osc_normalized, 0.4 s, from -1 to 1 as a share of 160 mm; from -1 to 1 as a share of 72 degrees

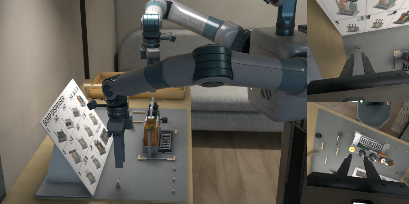R 474 -257 1069, 1 1 -100, 14 99 1, 45. L 684 93 950, -1 0 -100, -36 -93 0, 28. Base. Camera 932 1351 1661, -26 -89 -37, -96 28 -1

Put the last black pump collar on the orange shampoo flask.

[-0.167, -0.556, -0.171, 0.001, 0.002, 0.246, 0.28, 0.021, -0.016, -0.049, 0.000, 0.000, 0.000, 0.56, 0.000, 0.000, 0.000]
